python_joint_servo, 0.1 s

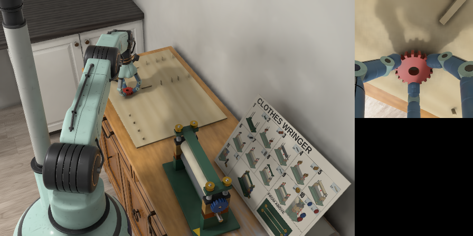R joints -61 72 41 -4 65 145, 337 611 31, 0 0 -100, 13 -99 0, 38, tips 0 -27 145, 23 14 145, -24 14 146. Torso joints 321. Base. Camera -47 -679 1061, 32 67 -67, 90 -43 1
arm.servo_j([-1.057, 1.258, 0.712, -0.068, 1.137, 2.524])
arm.gripper.move(0.038)
arm.move_thumb(0.000, -0.027, 0.145)
arm.move_index(0.023, 0.014, 0.145)
arm.move_middle(-0.024, 0.014, 0.146)
torso.move(0.321)
base.move(0.000, 0.000, 0.000)

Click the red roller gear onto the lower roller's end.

arm.servo_j([-1.043, 1.103, 0.966, -0.053, 1.016, 2.487])
arm.gripper.move(0.023)
arm.move_thumb(0.000, 0.001, 0.132)
arm.move_index(-0.009, -0.005, 0.124)
arm.move_middle(0.009, -0.007, 0.123)
